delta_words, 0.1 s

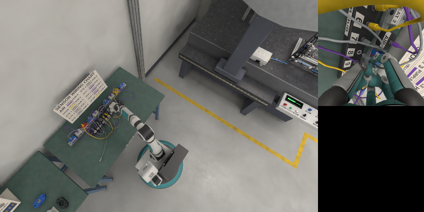R -453 1593 657, -58 74 34, -22 -54 81, 21, tips 0 23 110, 10 -2 144, -16 -18 82, -4 7 143, -23 -7 146. Base. Camera 2529, 3 92 39, 100 -3 0

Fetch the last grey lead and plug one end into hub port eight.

R right 1 near 1 tipaway 0 close 3t500504490i494505496m503502512r506494495l500500500 B500500500
